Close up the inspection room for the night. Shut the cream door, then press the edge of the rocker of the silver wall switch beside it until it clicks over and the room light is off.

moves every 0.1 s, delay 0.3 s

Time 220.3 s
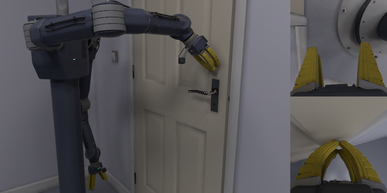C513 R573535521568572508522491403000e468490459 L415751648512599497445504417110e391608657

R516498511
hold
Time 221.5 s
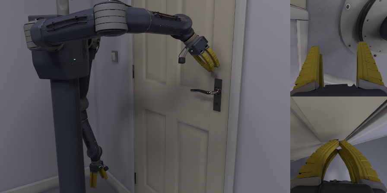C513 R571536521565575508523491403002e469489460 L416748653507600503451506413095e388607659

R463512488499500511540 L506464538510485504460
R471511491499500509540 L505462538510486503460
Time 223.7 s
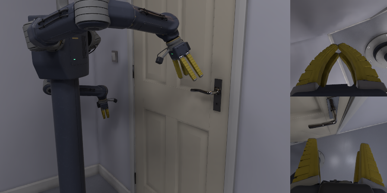C513 R545544511545589506525494403110e457484448 L422647724507594534535530411000e340578671

L499448516496495490500e496498494
L499448514495495490500e498500496
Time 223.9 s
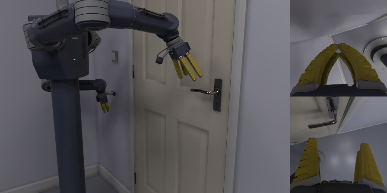C513 R545544511545589506524494403110e457484448 L422635728512594533539526412000e336573675

L498447513495495489500e499499501
L499447512494495489500e499496506
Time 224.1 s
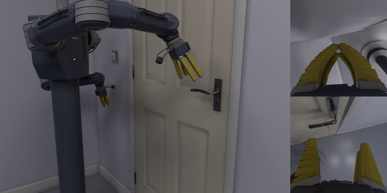C513 R545544511545589506524494403110e457484447 L422624731518593531544520413000e334571675

L498447511494495489500e497490513
L499446510493495489500e498490515
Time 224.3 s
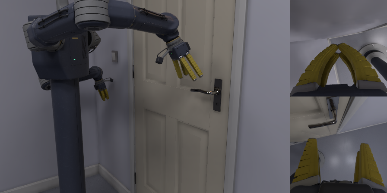C513 R545544511545589506524494403110e457484448 L421613734524593528549514414000e333570675

L498446508493495489500e499490516
L498446506492495489500e498488517
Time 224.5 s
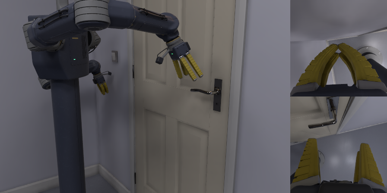C513 R545544511545589506524494403110e457484448 L421601736530592525552506415000e333569676

L498445505491495489500e500488519
L498445504491496489500e498485519
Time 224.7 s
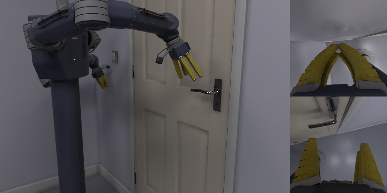C513 R545544511545589506524494403110e457484448 L421590738536590522556498417000e332567679

L499445503491496488500e497482519
L499445501490495488500e497481518
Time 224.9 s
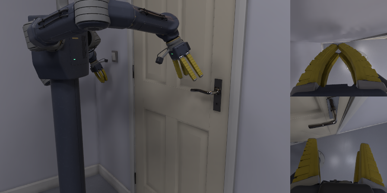C513 R545544511545589506525494403110e457484448 L420578739542589518558489419000e332564682

L499445499489495488500e495478517
L499445497489496488500e490471514
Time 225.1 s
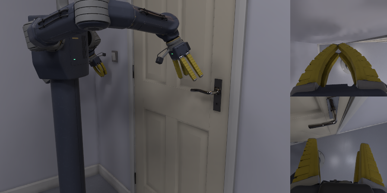C513 R545544511545589506525494403110e457484447 L419566740549586514559480422000e331561686

L499444496488496487500e489469512
L500445494487496487500e495478512
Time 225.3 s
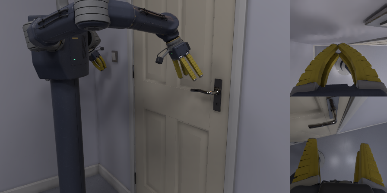C513 R545544511545589506524494403110e457484448 L419554740555583510560469426000e330556690

L502449493487496487500e497483510
L504456492487496488500e496484506
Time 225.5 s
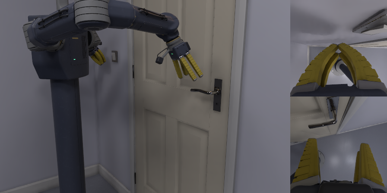C513 R545544511545589506525494403110e457484448 L419543739562578506559459430000e328550693

L504465492488496490500e496487503
L505475494490497491500
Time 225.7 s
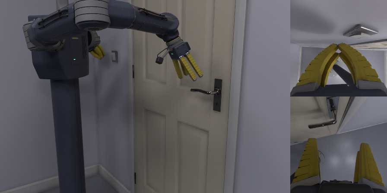C513 R545544511545589506524494403110e457484448 L419531737568573501557448436000e326545696

L506485496492498492500
L506492497493498494500
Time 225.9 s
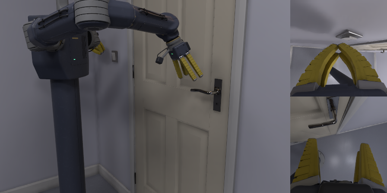C513 R545544511545589506524494403110e457484448 L420523735574568497554438443000e325541697

L506497498495499496500
L504499499497499497500
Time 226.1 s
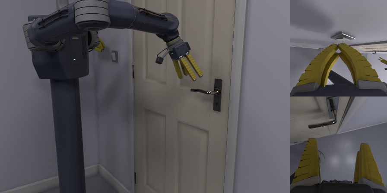C513 R545544511545589506524494403110e457484448 L421518734577563494552432448000e325539698

L502500500
hold
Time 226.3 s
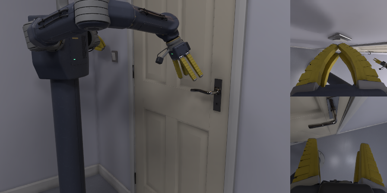C513 R545544511545589506524494403110e457484448 L422517733580560492550428452000e325539698

hold
L505508495
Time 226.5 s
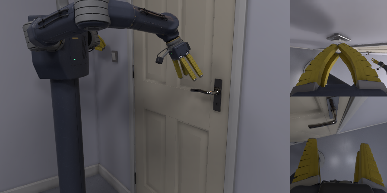C513 R545544511545589506524494403110e457484448 L423517733581559492549426454000e325540698

L510515490
R500500500 L515521485e510524496
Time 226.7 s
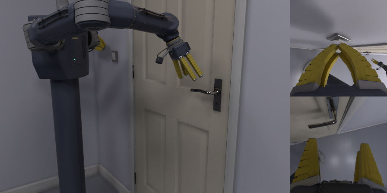C513 R545544511545589506524494403110e457484448 L423517733581558492549426454000e325540698

L517523484e512527496
L518523484e512525496
